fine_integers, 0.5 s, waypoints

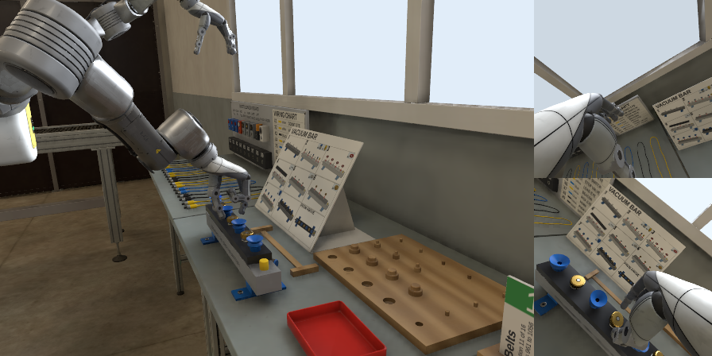R 496 -417 109, 0 0 -100, 100 -3 0, 22, tips 14 24 134, 16 77 135, 7 47 80, -11 44 71. L 674 -30 506, 0 0 -100, -100 0 0, 104, tips 9 10 133, 25 -112 135, 6 -113 135, -11 -113 131. Camera 85 -1242 415, 51 82 -24, 84 -54 -5
49641,-41748,10905,22573,21812,38,2163,1423,2431,13431,1647,7693,13517,713,4735,8009,-1058,4354,7108,67376,-2952,50572,22215,-22213,-43,10370,877,991,13309,2492,-11246,13485,649,-11256,13531,-1138,-11317,13131

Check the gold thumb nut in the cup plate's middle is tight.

49831,-41924,9313,22573,21812,36,2200,1422,2425,13431,1661,7721,13552,710,4744,8029,-1059,4341,7043,67382,-2961,50572,22215,-22213,-43,10370,877,991,13309,2492,-11246,13485,649,-11256,13531,-1138,-11317,13131
